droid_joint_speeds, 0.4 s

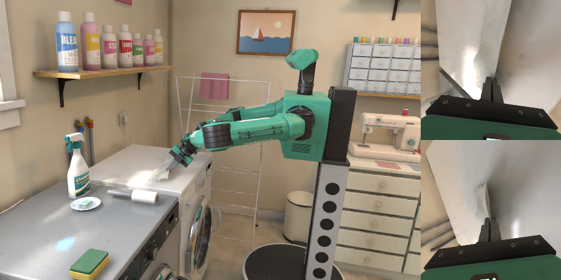R joints 73 17 -87 94 -144 79 165, 679 13 41, 63 3 -78, -77 -9 -63, 2. L joints 89 46 -107 109 43 -64 -6, 664 221 41, 62 5 -79, -78 -5 -62, 2. Torso joints 618. Camera 148 1584 603, 22 -94 -27, -97 -24 4

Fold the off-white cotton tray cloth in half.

[-0.11, 0.05, -0.07, 0.18, -0.22, 0.04, 0.17, 0.96, -0.12, 0.05, -0.03, 0.17, -0.30, -0.06, 0.21, 0.99, 0.000]
